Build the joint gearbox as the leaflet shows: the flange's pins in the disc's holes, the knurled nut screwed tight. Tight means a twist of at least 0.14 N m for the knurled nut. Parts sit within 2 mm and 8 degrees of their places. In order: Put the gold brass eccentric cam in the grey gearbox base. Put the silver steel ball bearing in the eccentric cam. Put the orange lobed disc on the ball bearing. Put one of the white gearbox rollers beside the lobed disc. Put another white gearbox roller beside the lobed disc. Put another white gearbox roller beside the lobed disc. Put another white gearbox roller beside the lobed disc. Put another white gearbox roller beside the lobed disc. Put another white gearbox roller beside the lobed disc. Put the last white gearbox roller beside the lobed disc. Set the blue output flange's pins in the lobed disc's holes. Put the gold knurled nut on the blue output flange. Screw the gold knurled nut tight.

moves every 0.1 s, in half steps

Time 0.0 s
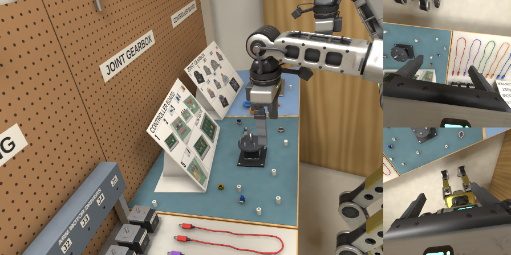C531 R589594482500600500541500591110e635553535 L530606410500600500459500409110e592566376

hold
R500494500 L500494500
R500482500e500482500 L500482500e500482500
R500466500e500464500 L500464500e500464500
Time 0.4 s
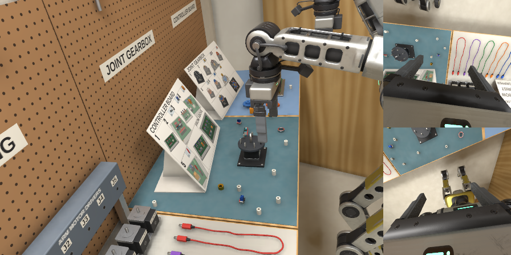C531 R589591482500600500541500591110e635552535 L530603410500600500459500409110e592564377

R500452500e500456500 L500452500e501454502
R500450500e499458498 L500450500e499456503
R500454500e499458498 L500454500e499458503
R500458500e500458500 L500460500e500460500
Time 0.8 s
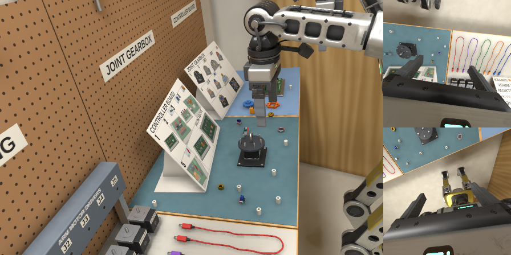C531 R589581482500600500541500591110e635542535 L530592410500600500459500409110e592555377

R500464500e501458502 L500466500e501460497
R500478500e500464504 L500478500e500468496
hold
hold
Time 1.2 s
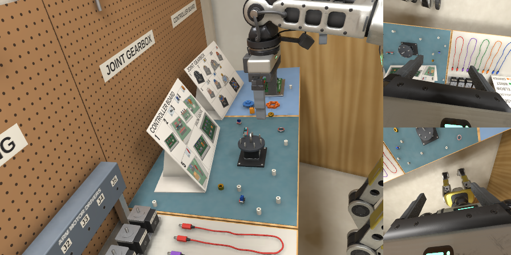C531 R589577482500600500541500591110e635535535 L530589410500600500459500409110e592548376

hold
hold
hold
hold
L499498494501498502500
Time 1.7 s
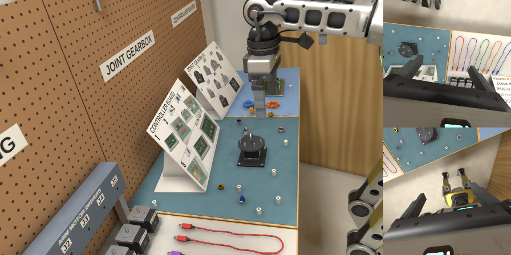C531 R589577482500600500541500591110e635536535 L530589410500600500459500409110e592548376

L498498485503496501500
L497500474505492502500
L494502462508488502500
L496506452511486503500
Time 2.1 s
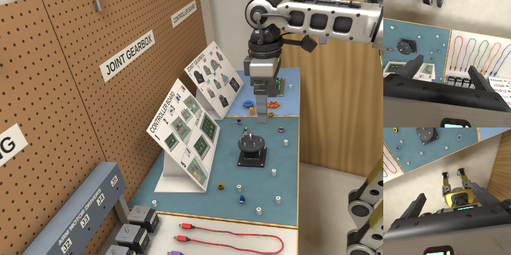C531 R589577482500600500541500591110e635535535 L530589405499600504464503407110e594551373

L495508443514484504500
L494514437515480503500
L495524434517478502500
L493534435519480501500
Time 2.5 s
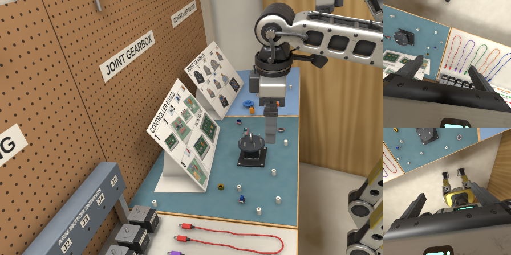C531 R589577482500600500541500591110e635536535 L528592392495599515478514403110e597560363

L492542438521480500500
L492554445521480497500
L489564456522482494500
L485574469522486494500e490578474
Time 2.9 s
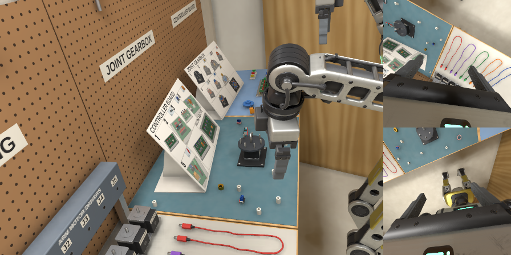C531 R589577482500600500541500591110e635536535 L526603380493595531492530405110e598575355

L479580487521490493500e480586481
L473584506520492491500e470586492
L468584529519496489500e460586502
L464578550517502490500
